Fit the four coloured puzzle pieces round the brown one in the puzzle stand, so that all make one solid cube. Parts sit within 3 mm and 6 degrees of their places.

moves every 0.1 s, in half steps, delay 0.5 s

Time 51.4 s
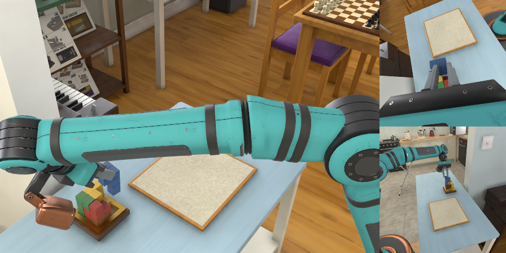C539 R458661409544573553577501436020

hold
hold
hold
hold
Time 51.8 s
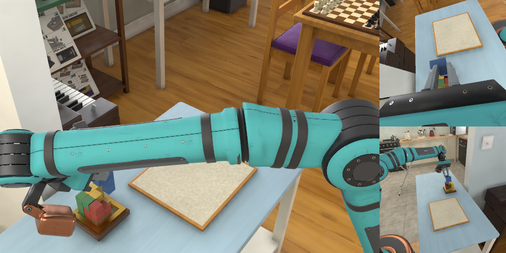C539 R457661409542570557580501440020

R504498502
hold
R505502504
R503504504
R504508502
R504510502
R504510500
R504510500
R503510499
R502510501
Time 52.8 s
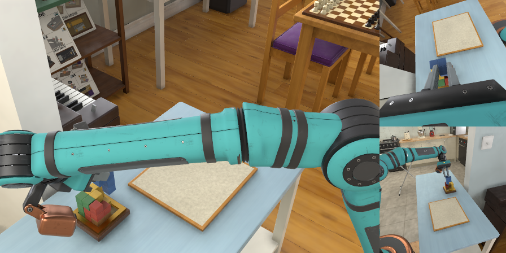C539 R457662409542570557580501440020

R502510501
R502510501
R502512501
R502512501
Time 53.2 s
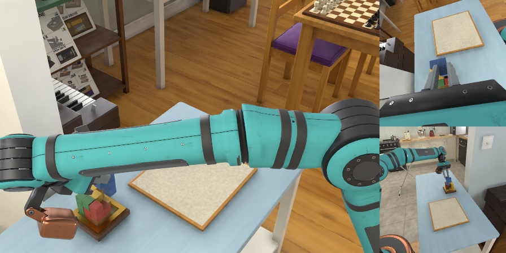C539 R457664409542570557580501440020

R502512501
R502510501
R502510501
R503510499
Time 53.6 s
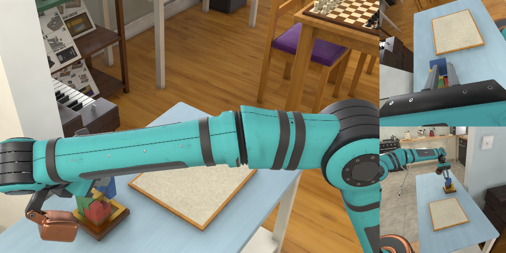C539 R457666409542570557580501440020

R503512499
R503512499
R502512501
R504512502
